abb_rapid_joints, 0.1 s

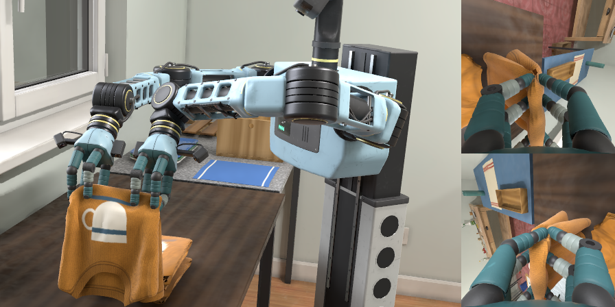R joints 92 3 -89 54 -89 46 -1, 660 125 219, 44 56 -70, -43 -55 -71, 0, tips 18 7 127, 19 21 129, -19 9 126, -19 -11 127. L joints 110 28 -110 99 -114 100 119, 561 204 220, 44 55 -71, 43 56 71, 2, tips 18 6 129, 19 -12 128, -19 -12 128, -19 8 130. Torso joints 650. Base. Camera 933 1240 602, -45 -86 -25, -89 45 6
T_ROB_R: MoveAbsJ [91.8,2.6,-89.3,54.0,-88.8,46.2,-0.7], vmax, fine, tool0;
T_ROB_R: g_MoveTo 0.0;
T_ROB_R: Set_thumb [18.1,6.5,127.3];
T_ROB_R: Set_index [18.6,20.5,129.4];
T_ROB_R: Set_middle [-18.6,8.9,125.5];
T_ROB_R: Set_ring [-18.6,-11.4,126.8];
T_ROB_L: MoveAbsJ [109.8,28.0,-109.6,99.0,-113.7,100.1,119.2], vmax, fine, tool0;
T_ROB_L: g_MoveTo 2.1;
T_ROB_L: Set_thumb [18.2,5.9,129.2];
T_ROB_L: Set_index [18.6,-12.3,128.3];
T_ROB_L: Set_middle [-18.6,-11.8,128.3];
T_ROB_L: Set_ring [-18.6,8.1,129.7];
Set_torso [650.3];
Set_base [0.0,0.0,0.0];

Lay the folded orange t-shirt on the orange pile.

T_ROB_R: MoveAbsJ [92.1,7.2,-90.2,61.1,-90.4,45.6,2.8], vmax, fine, tool0;
T_ROB_R: Set_thumb [18.4,22.1,116.0];
T_ROB_R: Set_index [18.6,-10.6,113.6];
T_ROB_R: Set_middle [-18.6,-7.4,116.9];
T_ROB_R: Set_ring [-18.6,6.8,116.9];
T_ROB_L: MoveAbsJ [109.5,26.6,-109.2,100.5,-113.0,101.5,121.7], vmax, fine, tool0;
T_ROB_L: g_MoveTo 0.0;
T_ROB_L: Set_thumb [18.5,-14.6,116.7];
T_ROB_L: Set_index [18.6,16.1,110.8];
T_ROB_L: Set_middle [-18.6,15.2,111.9];
T_ROB_L: Set_ring [-18.6,-22.3,108.4];
